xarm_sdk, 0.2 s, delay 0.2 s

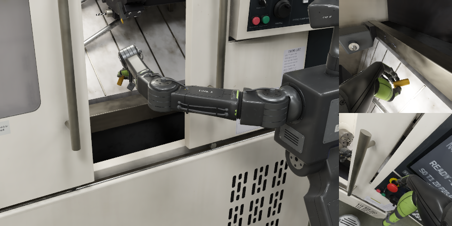R 295 30 823, 0 0 -100, 100 0 0, 96, tips 15 -12 123, 21 106 124, 4 106 125, -13 107 122, -28 104 102. L 705 398 362, 81 27 -51, -11 94 32, 13, tips 16 -34 123, 21 -62 125, 4 -62 124, -13 -57 122, -28 -59 110. Camera -953 1103 1159, 77 -43 -47, -47 -88 3
right.set_servo_cartesian([294.5, 29.6, 823.1, -179.9, 0.0, 90.0])
right.set_gripper_position(850)
right.move_thumb(14.9, -12.0, 123.1)
right.move_index(21.1, 105.6, 124.2)
right.move_middle(3.9, 106.3, 125.3)
right.move_ring(-12.6, 106.7, 121.6)
right.move_little(-28.1, 104.3, 102.2)
left.set_servo_cartesian([704.6, 398.2, 361.8, 147.8, 52.6, 160.1])
left.set_gripper_position(119)
left.move_thumb(15.6, -33.7, 123.4)
left.move_index(21.4, -62.2, 125.3)
left.move_middle(4.0, -62.2, 124.5)
left.move_ring(-12.8, -56.9, 121.6)
left.move_little(-27.8, -59.0, 109.6)

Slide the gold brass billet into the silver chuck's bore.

right.set_servo_cartesian([295.1, 30.2, 822.8, -180.0, 0.0, 90.0])
left.set_servo_cartesian([714.2, 415.1, 392.9, 124.9, 43.9, 144.3])
left.set_gripper_position(0)
left.move_thumb(17.1, -45.5, 119.5)
left.move_index(20.6, -52.0, 122.1)
left.move_middle(4.2, -59.9, 123.3)
left.move_ring(-12.8, -56.8, 121.6)
left.move_little(-27.7, -59.4, 109.6)
